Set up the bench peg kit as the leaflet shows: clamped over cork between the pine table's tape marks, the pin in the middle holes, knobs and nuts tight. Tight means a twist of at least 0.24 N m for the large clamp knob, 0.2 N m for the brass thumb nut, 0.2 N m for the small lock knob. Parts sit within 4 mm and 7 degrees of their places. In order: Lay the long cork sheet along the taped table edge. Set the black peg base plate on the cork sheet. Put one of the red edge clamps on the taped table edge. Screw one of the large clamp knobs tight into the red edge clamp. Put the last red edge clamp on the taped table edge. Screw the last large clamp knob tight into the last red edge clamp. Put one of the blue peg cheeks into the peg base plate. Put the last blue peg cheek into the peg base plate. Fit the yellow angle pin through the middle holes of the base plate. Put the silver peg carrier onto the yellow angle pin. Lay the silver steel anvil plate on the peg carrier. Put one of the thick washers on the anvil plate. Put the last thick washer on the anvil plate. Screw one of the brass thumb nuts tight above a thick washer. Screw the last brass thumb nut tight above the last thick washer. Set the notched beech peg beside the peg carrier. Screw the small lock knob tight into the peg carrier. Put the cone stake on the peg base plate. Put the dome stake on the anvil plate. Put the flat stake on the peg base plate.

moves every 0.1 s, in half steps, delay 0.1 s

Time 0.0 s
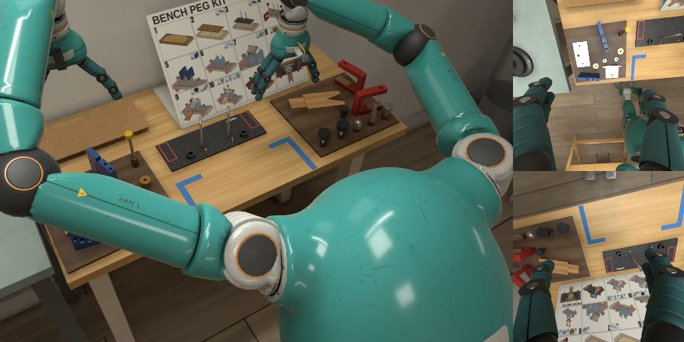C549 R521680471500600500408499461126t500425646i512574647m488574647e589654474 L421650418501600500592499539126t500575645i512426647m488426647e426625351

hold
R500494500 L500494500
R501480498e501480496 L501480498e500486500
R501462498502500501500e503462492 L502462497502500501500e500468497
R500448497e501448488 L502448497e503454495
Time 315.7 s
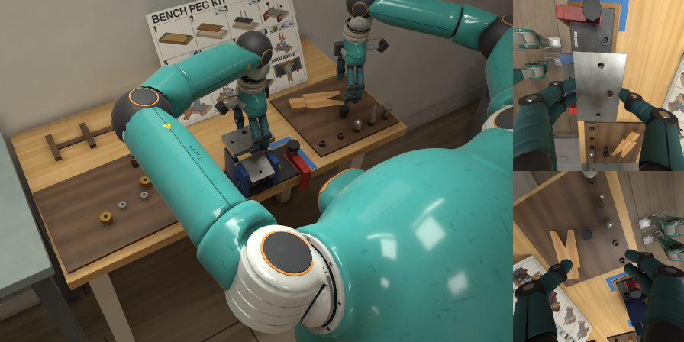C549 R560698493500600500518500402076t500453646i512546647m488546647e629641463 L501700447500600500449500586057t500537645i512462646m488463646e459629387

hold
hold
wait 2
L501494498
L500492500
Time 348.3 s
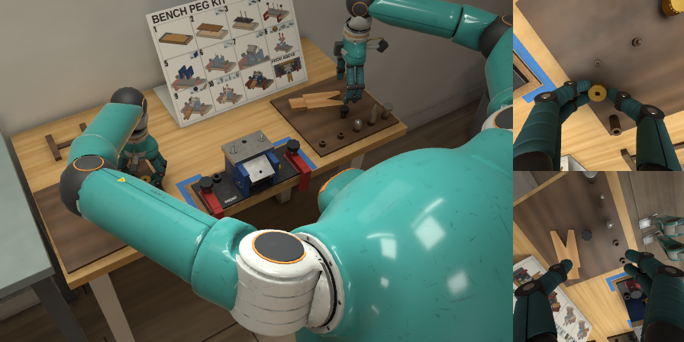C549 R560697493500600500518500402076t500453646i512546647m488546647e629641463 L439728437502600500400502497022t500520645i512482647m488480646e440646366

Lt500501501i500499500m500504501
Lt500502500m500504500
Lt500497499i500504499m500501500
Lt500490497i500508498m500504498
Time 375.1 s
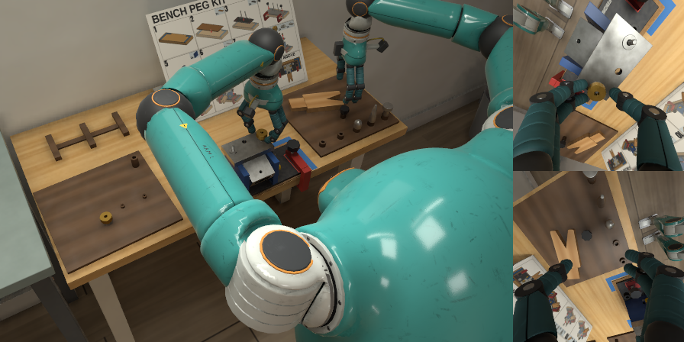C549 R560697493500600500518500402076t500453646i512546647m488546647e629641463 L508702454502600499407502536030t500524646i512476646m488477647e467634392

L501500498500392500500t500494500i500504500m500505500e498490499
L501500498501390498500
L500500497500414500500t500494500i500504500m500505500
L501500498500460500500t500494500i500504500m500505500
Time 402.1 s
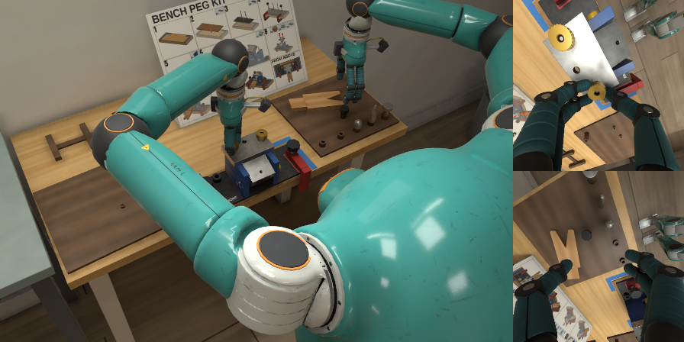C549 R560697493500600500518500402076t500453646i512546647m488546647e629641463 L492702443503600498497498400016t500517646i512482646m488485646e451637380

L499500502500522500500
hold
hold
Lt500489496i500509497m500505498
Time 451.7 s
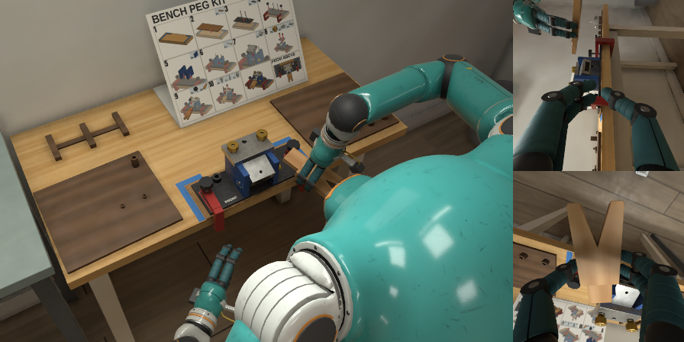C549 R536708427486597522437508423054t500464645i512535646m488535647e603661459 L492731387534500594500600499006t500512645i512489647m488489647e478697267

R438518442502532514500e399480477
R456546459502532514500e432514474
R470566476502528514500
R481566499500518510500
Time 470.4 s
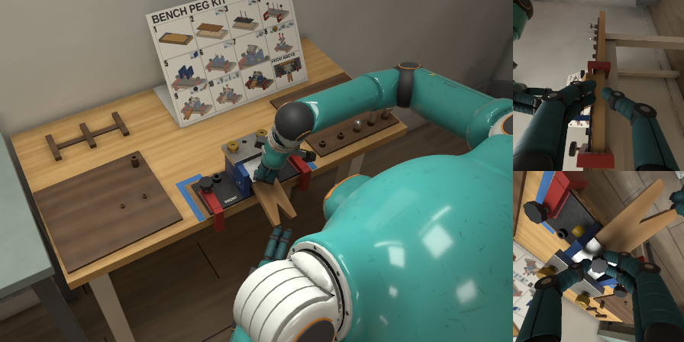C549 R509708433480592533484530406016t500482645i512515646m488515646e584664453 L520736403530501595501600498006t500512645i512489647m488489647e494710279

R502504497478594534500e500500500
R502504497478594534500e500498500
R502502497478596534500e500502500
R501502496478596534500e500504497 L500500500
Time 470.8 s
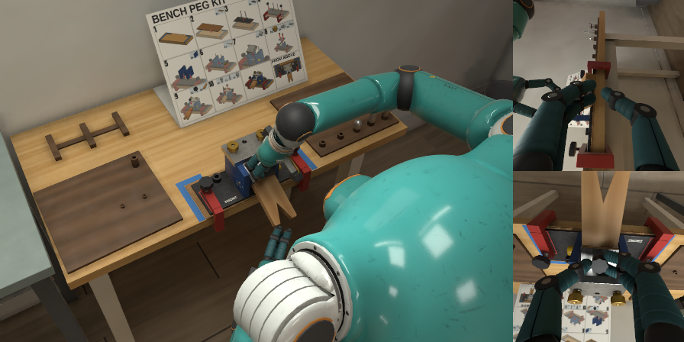C549 R509709433480592533421504439016t500482645i512515646m488515647e584665453 L520736403530501595501600498006t500512645i512489647m488489647e494710279

R502504494480594535500e498500499
R501502496480596535500e497498500
R499502494478594534500e498502499
R499502494478594534500e497504498
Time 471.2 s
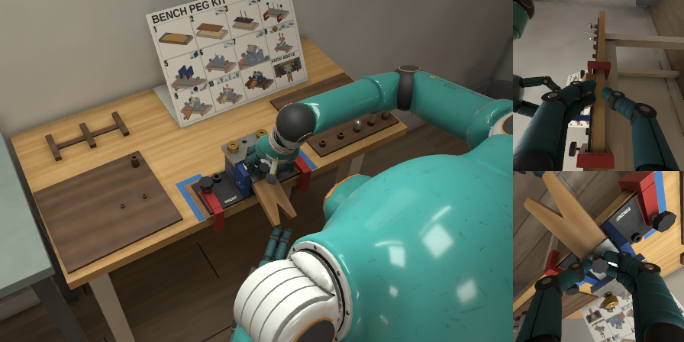C549 R509709433480592533405473517016t500483645i512516646m488515647e584665453 L520736403530501595501600498006t500512645i512489647m488489647e494710279

R499502494480594535500e498500499
R499502494480594535500e497498500
R498502496478594534500i500490497m500489496e497500498
R498502496478594534500e497504498
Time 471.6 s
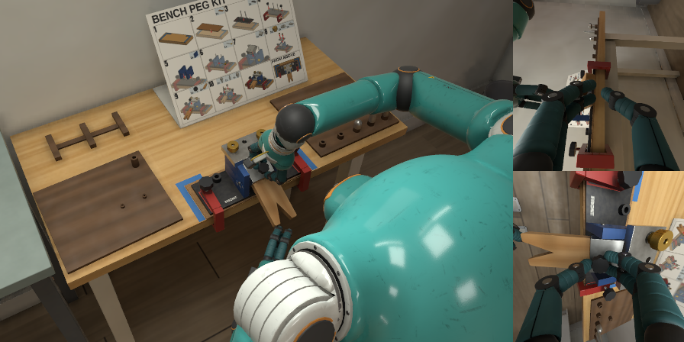C549 R509709432480592533450461578016t500483645i512516646m488516647e583665453 L520736403530501595501600498006t500512645i512489647m488489647e494710279

R497500498480596535500e498506496
R497500498480596535500e497514493
R497500498481588533500
R497500498488554521500
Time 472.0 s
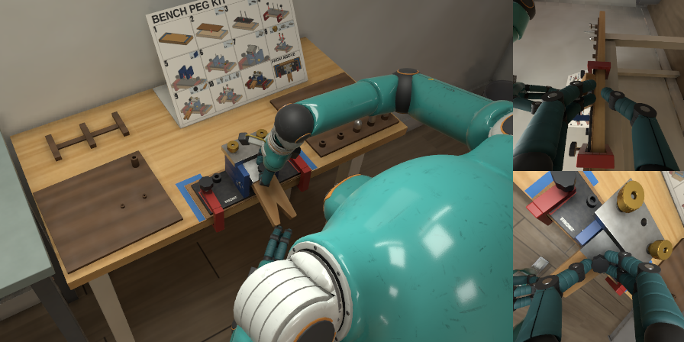C549 R509709432480592533514470594016t500483645i512516646m488516647e583667452 L520736403530501595501600498006t500512645i512489647m488489647e494710279

hold
hold
R500502497500500500500
hold
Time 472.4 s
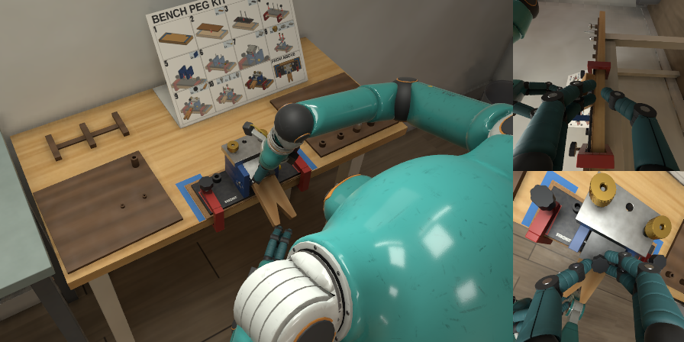C549 R508709432480592533548480585016t500483645i512517646m488516647e583671450 L520736403530501595501600498006t500512645i512489647m488489647e494710279

hold
Rt500507497i500492497m500491497
Rt500503499i500497499m500497499
R498502499t500499500i500501500m500501500
Rt500498500i500502500m500502500
Rt500496500i500503500m500503500
Ri500503500m500503500
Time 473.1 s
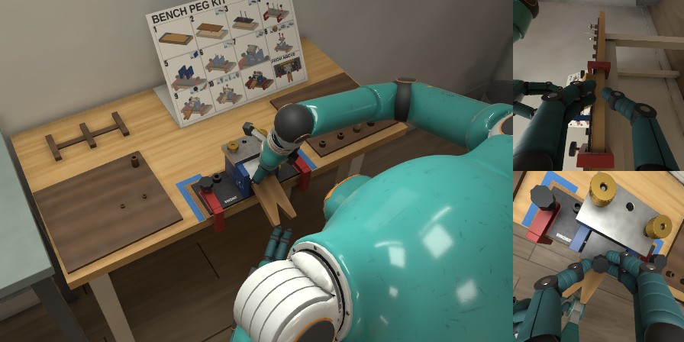C549 R508709432480592533548481585020t500482645i512519647m488518647e583671450 L520736403530501595501600498006t500512645i512489647m488489647e494710279

Rt500498500
hold
R500500500502492497500
R500500500509456484500e499470512
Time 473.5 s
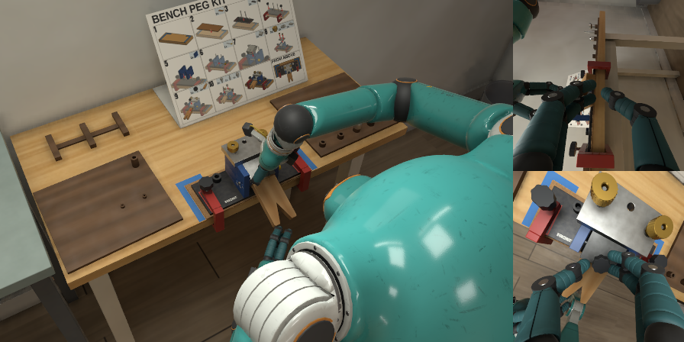C549 R508709432480592533547480586024t500479645i512521647m488520647e583671450 L520736403530501595501600498006t500512645i512489647m488489647e494710279

R502500501518420471500m500502500
R502500501522402466500
R503502500521398463500t500499501
R503500500521398463500e494442518
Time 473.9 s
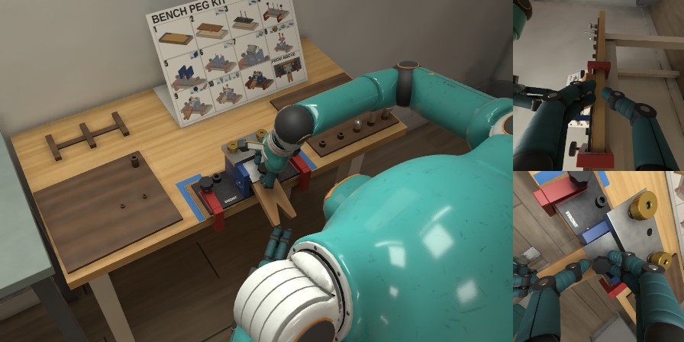C549 R509709432480592533486464592025t500479645i512522647m488522647e583663453 L520736403530501595501600498006t500512645i512489647m488489647e494710279

R502500501521398463500t500498501
R503498502522398462500t500499500
R502498501522398462500
R500500503521400463500
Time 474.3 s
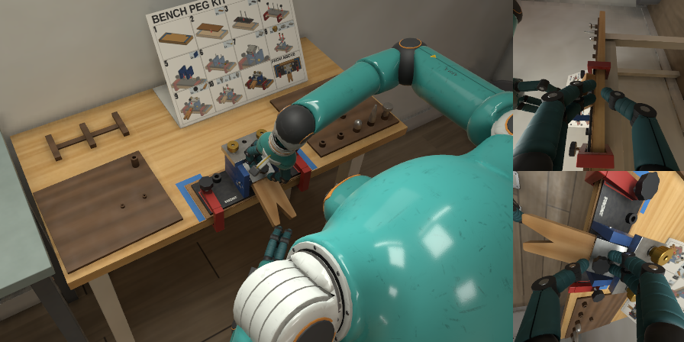C549 R509709432480592533425464555027t500478646i512522647m488522647e582651457 L520736403530501595501600498006t500512645i512489647m488489647e494710279

R500500503519398462500e493448503
R500498503521400463500
R500498503521398463500
R502500501521398463500
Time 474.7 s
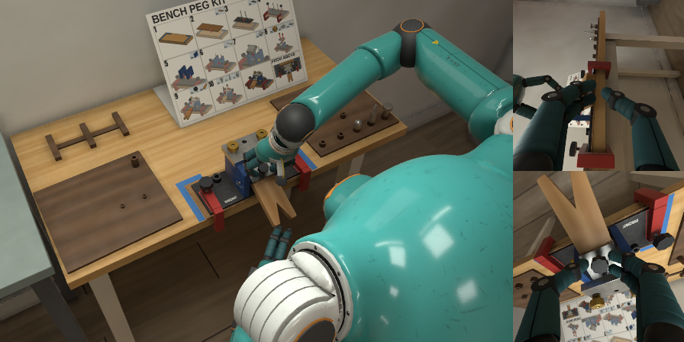C549 R509709433480592533405489471027t500477645i512522647m488522647e580640457 L520736403530501595501600498006t500512645i512489647m488489647e494710279

R498498503521398463500
R498500503522398462500e486456495
R499500502522398462500
R498498499521398463500
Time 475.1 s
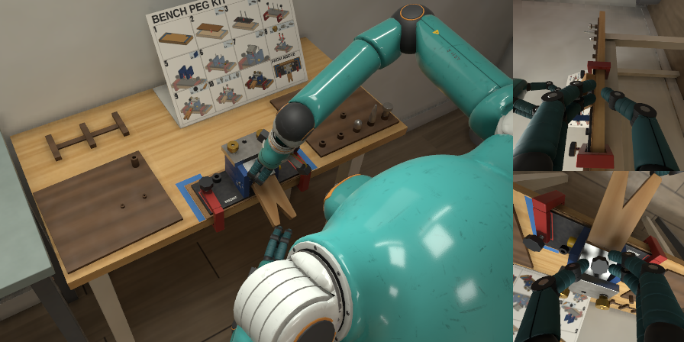C549 R509709433480592533444517419027t500478645i512522647m488522647e578632457 L520736403530501595501600498006t500512645i512489647m488489647e494710279

R497496500521398463500
R497498500521398463500
R497500500521398463500e485462487
R498500499521398463500
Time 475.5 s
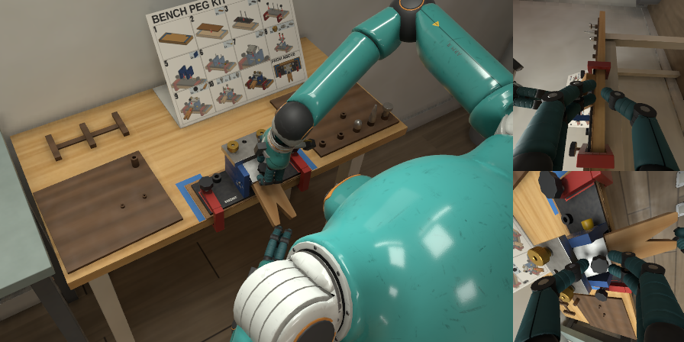C549 R509709433480592532522537410027t500478645i512522647m488522647e575624455 L520736403530501595501600498006t500512645i512489647m488489647e494710279

R498500499523398465500
R498500499523398465500
R498500499522398462500t500504500i500496500m500495499
R500500497522398462500i500495500m500494499
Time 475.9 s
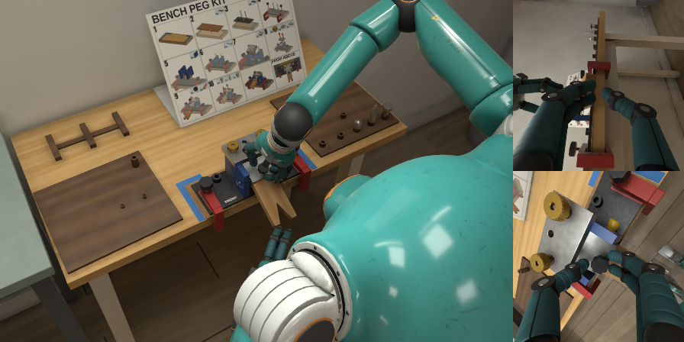C549 R508709433479592533586533460027t500478645i512522647m488522647e572617452 L520736403530501595501600498006t500512645i512489647m488489647e494710279

R500500497519406467500t500504500i500495500m500494500e486468482
R501500498512442479500t500504500i500495500m500495500
Rt500504500i500499500m500501500
R499500502501496498500t500504498i500496498m500497498
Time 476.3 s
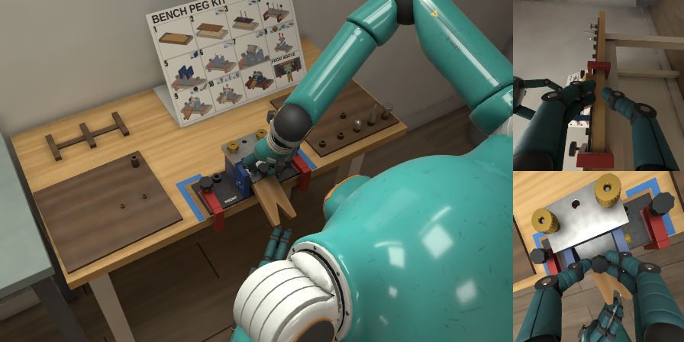C549 R508709432480592533596513523019t500481645i512518647m488517647e569611449 L520736403530501595501600498006t500512645i512489647m488489647e494710279

R499500502499506502500t500509496i500492497m500493497
R500500500491542516500m500491497
R502500501482578529500m500492498
R502498501478594534500
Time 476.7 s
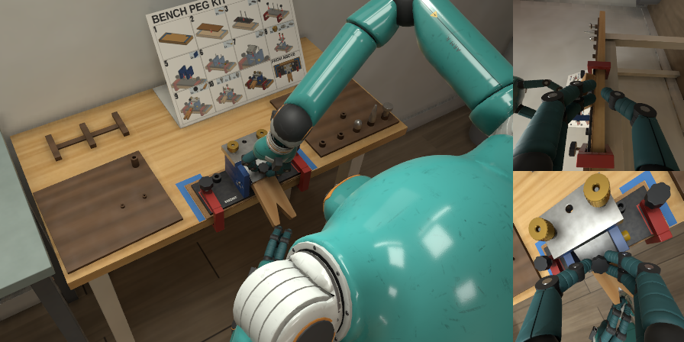C549 R508709433480592533598520504016t500483645i512516646m488517646e570612449 L520736403530501595501600498006t500512645i512489647m488489647e494710279

R502498501479600537500
R502500501479600537500
R502500501479600537500e512528511
R502500501480600535500
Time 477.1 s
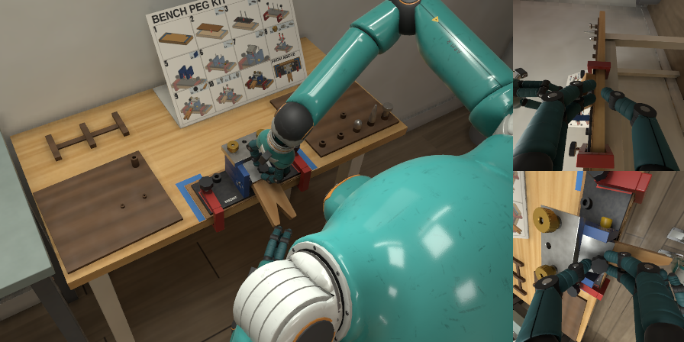C549 R508709433480592532565538434016t500482645i512516646m488516646e573619453 L520736403530501595501600498006t500512645i512489647m488489647e493710279

R502500501478598534500
R503500500477598535500
R503500500479600537500
R503500500479600537500e510532507
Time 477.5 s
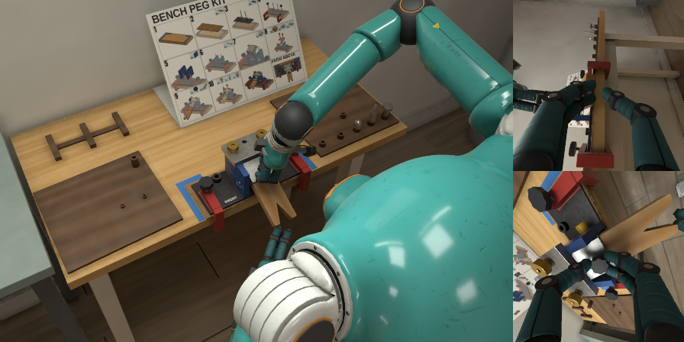C549 R509709433480593532502533406016t500482645i512516646m488516646e576626455 L520736403530501595501600498006t500512645i512489647m488489647e494710279

R502500497480600535500
R502502497480600535500
R502502497479598537500t500509497m500492497
R502500497479598537500t500511496i500493498m500491497
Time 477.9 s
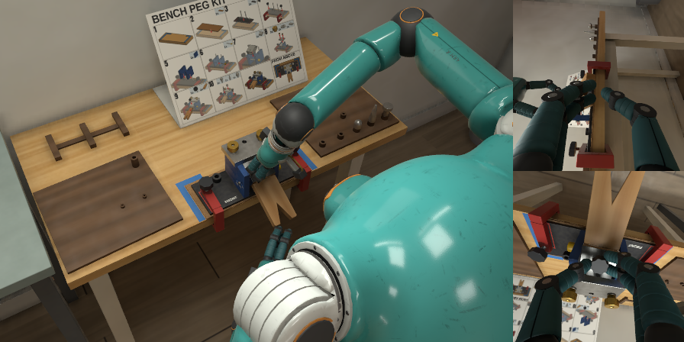C549 R509709433480592533424506436016t500482645i512516646m488516646e578634457 L520736403530501595501600498006t500512645i512489647m488489647e494710279

R501500496479600537500t500512495i500492497m500490496e509538501
R501502496479600537500t500512495i500491497m500489496
R499502494477598535500
R499500494477598535500e505542496
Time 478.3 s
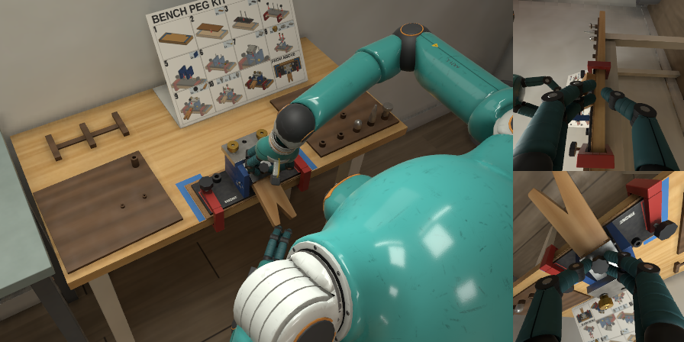C549 R509709433480592533403476507016t500483645i512516646m488516646e581643457 L520736403530501595501600498006t500512645i512489647m488489647e494710279

R499500494480598535500
R498500496479600537500
R498500496479600537500
R498500496479600537500e503548490
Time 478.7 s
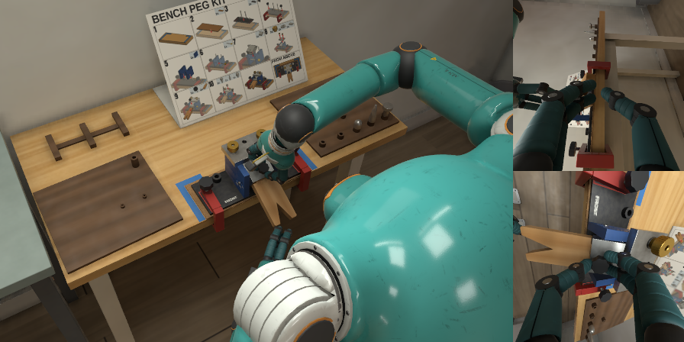C549 R509709432480592533444462573016t500483645i512516646m488516646e582653456 L520736403530501595501600498006t500512645i512489647m488489647e494710279

R498500496479598537500
R498500496479598537500
R498500496478598534500e499550480
R497500498477600535500
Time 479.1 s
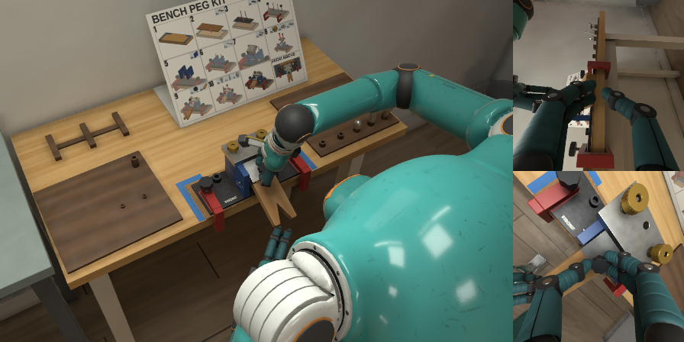C549 R509709432479592533509468594016t500483645i512516646m488516646e583664453 L520736403530501595501600498006t500512645i512489647m488489647e494710279

R497500498481592533500
R500500497488556521500
R500500497497520508500
hold
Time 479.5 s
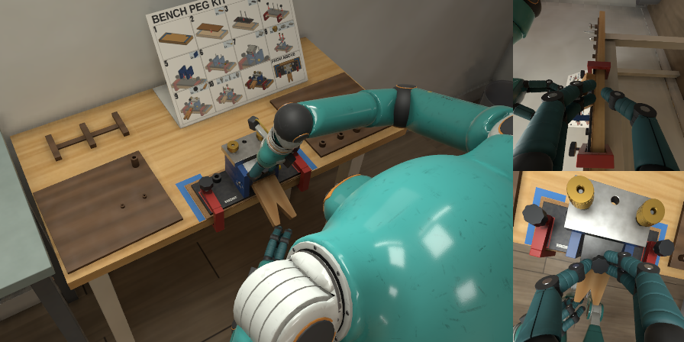C549 R508709433480592532569490572016t500483645i512516646m488516646e583674449 L520736403530501595501600498006t500512645i512489647m488489647e494710279

R500500497500500500500
hold
Rt500509497i500493498m500491497
Rt500503499i500498499m500497499
Rt500499500i500501500m500501500
Rt500498500i500502500m500502500
Rt500497500i500503500m500503500
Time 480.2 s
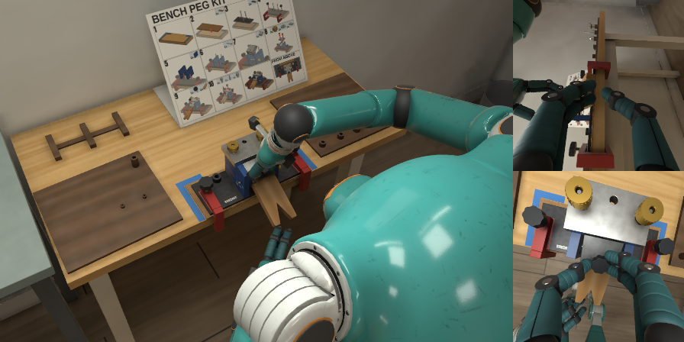C549 R508709432480592533569490571017t500483645i512517647m488517647e583674448 L520736403530501595501600498006t500512645i512489647m488489647e494710279

Rt500497500i500503500m500503500
Rt500498500
hold
R500500500502492497500
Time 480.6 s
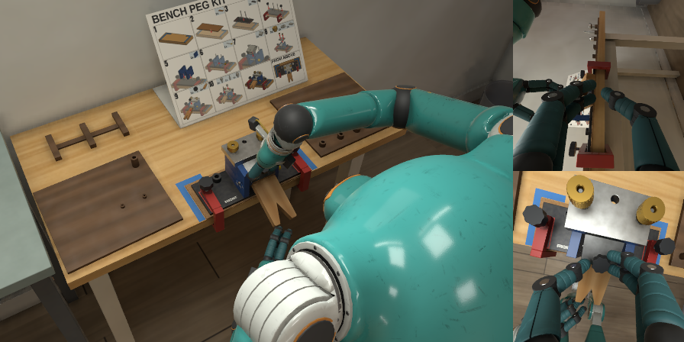C549 R508709432480592533569490572024t500479645i512521647m488521647e583674448 L520736403530501595501600498006t500512645i512489647m488489647e494710279

R500502500509458484500e500470514
R500502500517422473500
R502500501520406468500
R503500500520402465500
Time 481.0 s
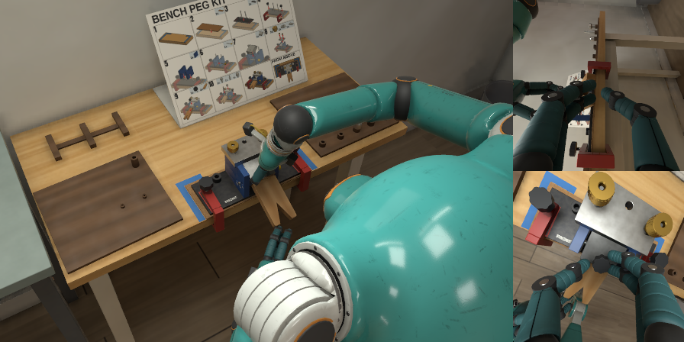C549 R508709432480592533543478588024t500479645i512521647m488520647e583669451 L520736403530501595501600499006t500512645i512489647m488489647e494710279

R502498501520402465500i500501500m500501500e495442521
R502500501521400463500t500499500
R502500501521402463500
R502500501520402465500t500498501
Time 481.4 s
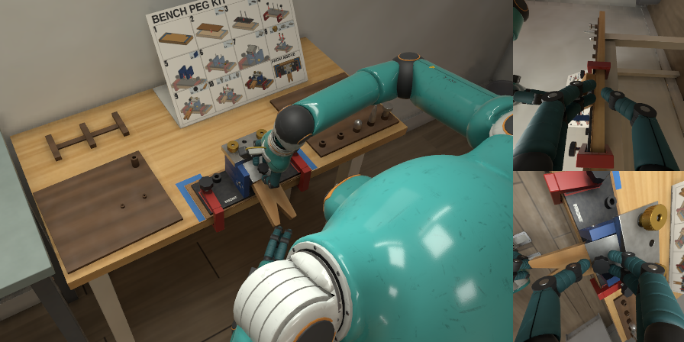C549 R509709432480592533466462586025t500479645i512522647m488521647e582657455 L520736403530501595501600498006t500512645i512489647m488489647e494710279

R502500501520402465500e494448508
R502498501521402463500
R502498501521402463500
R500500503521402463500
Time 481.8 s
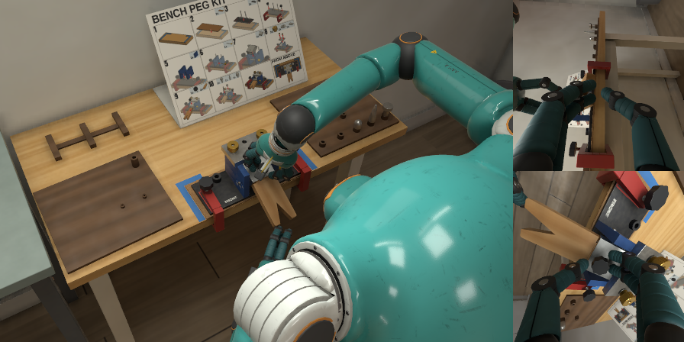C549 R509709432480592533410469531028t500477646i512522647m488522647e581647457 L520736403530501595501600498006t500512645i512489647m488489647e494710279

R500498503520402465500
R500498503520402465500
R499500502521402463500e488454496
R497498505523402465500
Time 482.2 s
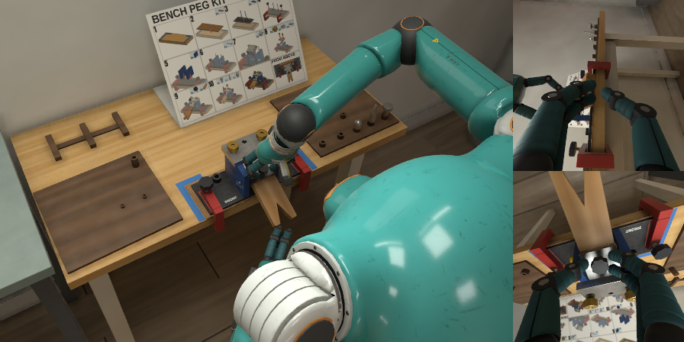C549 R509709432480592532410495458027t500478646i512522647m488522647e580638457 L520736403530501595501600498006t500512645i512489647m488489647e494710279

R499500504521402463500
R500500503521400463500t500499500
R497498500520402465500
R497498500520402465500e486460488
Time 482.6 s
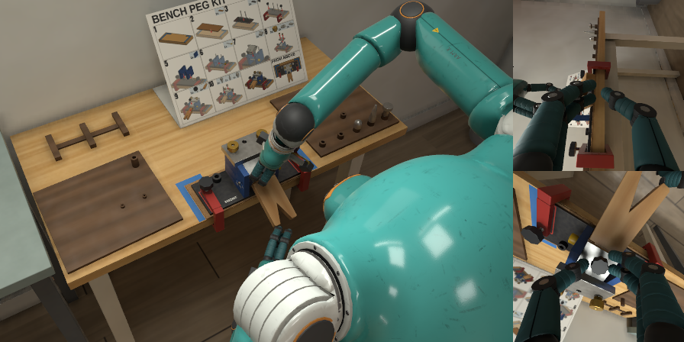C549 R509709433480592533464524410027t500477646i512522647m488521647e577629456 L520736403530501595501600498006t500512645i512489647m488489647e494710279

R497500500521402463500
R497498500521400463500
R498500499520402465500
R498498499522402466500
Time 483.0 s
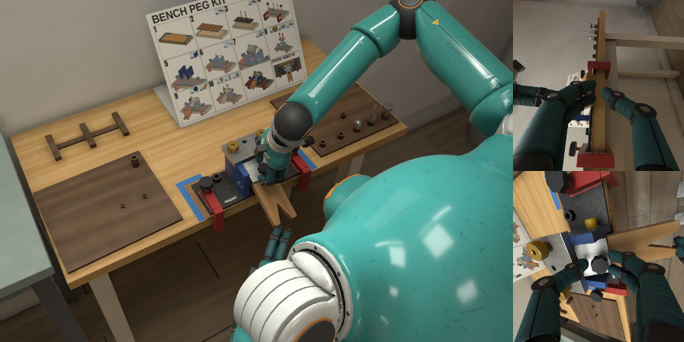C549 R508709433480592532541538417027t500477646i512522647m488521647e574621454 L520736403530501595501600498006t500512645i512489647m488489647e494710279

R500500497523402465500
R500500497521402463500t500505500i500495500m500496500
R498500499520402465500m500495500e486466482
R498500499519408467500t500505500i500494500m500495500
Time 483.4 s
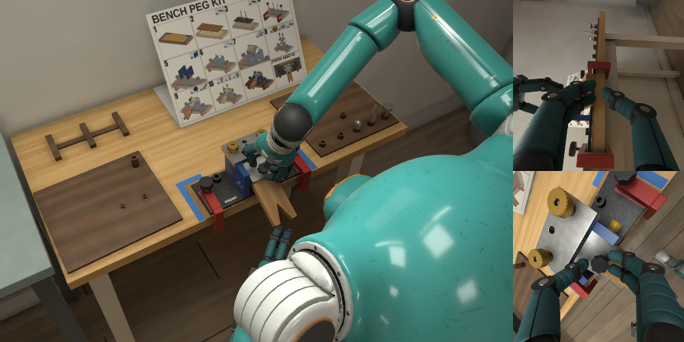C549 R508709433480592533589531467027t500477646i512522647m488521647e571615451 L520736403530501595501600498006t500512645i512489647m488489647e494710279

R498500499512442479500t500505500i500494500m500495500
Rt500501500i500499500m500499500
Rt500505498i500495498m500496499
R499500502499506502500t500510495i500490496m500493497
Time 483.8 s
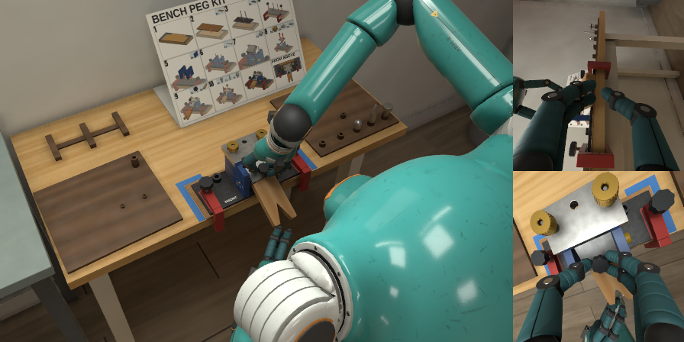C549 R508709432480592533597514520018t500482646i512518648m488517647e569611448 L520736403530501595501600498006t500512645i512489647m488489647e494710279

R499500502492540514500t500510496i500491496
R502500501484580530500t500510496i500491496m500492497
R502498501480596535500i500491497
R502498501477598535500
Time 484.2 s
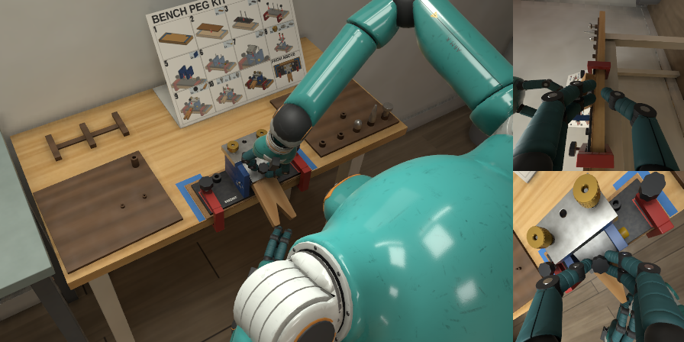C549 R508709433480592533596525490016t500483645i512517646m488517646e571614450 L520736403530501595501600498006t500512645i512489647m488489647e494710279

R502500501479598537500
R503500500479600537500e511526513
R503500500477600535500t500511496i500491497
R503500500477600535500m500492497
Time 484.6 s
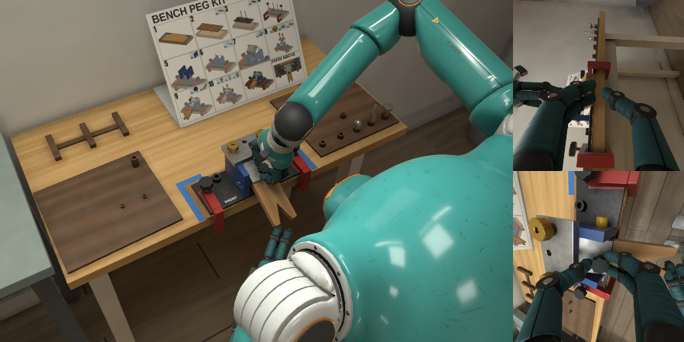C549 R508709433480592533554539425016t500483645i512517646m488516646e574620453 L520736403530501595501600498006t500512645i512489647m488489647e494710279

R503500500480600535500t500512496i500490497m500491498
R504500498480600535500t500513495i500489497m500490497
R502500497479600537500t500514494i500489496e513532506
R502502497479598537500m500490496
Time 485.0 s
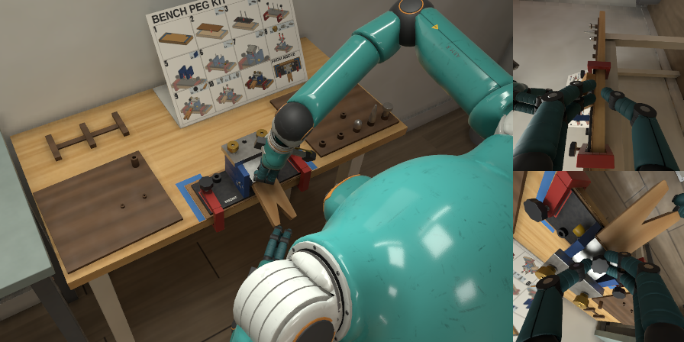C549 R509709433480592533487531406016t500483645i512516647m488516646e576628456 L520736403530501595501600498006t500512645i512489647m488489647e493710279

R502502497479600537500
R502502497477600535500
R501502496477598535500e509536504
R501500496479600537500
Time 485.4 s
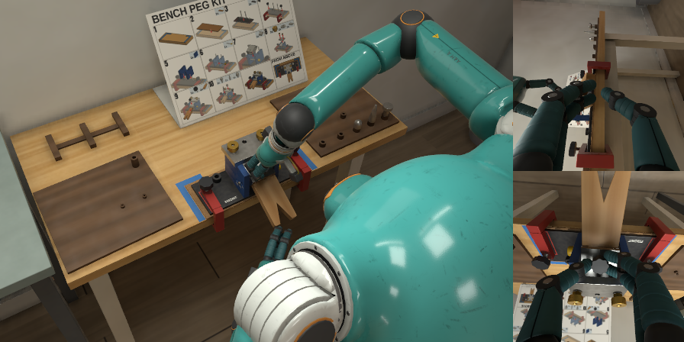C549 R509709433480592533421504439016t500483645i512516647m488516646e579636457 L520736403530501595501600498006t500512645i512489647m488489647e494710279

R501500496480600535500
R499500494479600537500
R499500494479598537500
R498500496479598537500e505542496
